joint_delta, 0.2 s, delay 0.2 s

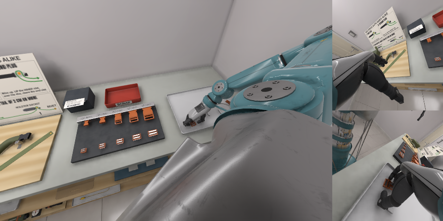R joints 60 108 -106 122 131 -24 -91, 221 -394 1, 0 0 -100, 52 86 0, 25, tips 17 19 107, 16 74 108, 6 43 74. L joints 52 36 -24 129 41 -116 44, 462 226 227, 0 0 -100, -100 0 0, 96, tips 15 12 123, 21 -106 124, 4 -106 125. Torso joints 327. Base. Head -49 52. Camera 111 -57 526, 41 -47 -78, -75 -66 0

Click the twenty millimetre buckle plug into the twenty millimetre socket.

R501478516488482461485501t500500500i500501500m500500500
